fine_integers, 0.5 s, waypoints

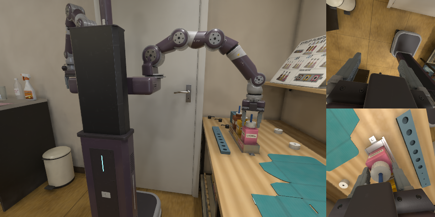R 36 -695 137, 0 0 -100, 32 95 0, 55. L 197 442 300, 0 0 -100, 0 -100 0, 94. Base. Camera -763 -400 394, 95 19 -23, 19 -98 -1
3560,-69532,13732,-5073,-30998,52,5540,19741,44190,29950,-31404,1,9,9400,0,0,0

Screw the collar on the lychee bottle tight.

3613,-69553,13808,11764,-29142,44,5540,19772,44199,29941,-31414,1,12,9400,-23,81,0
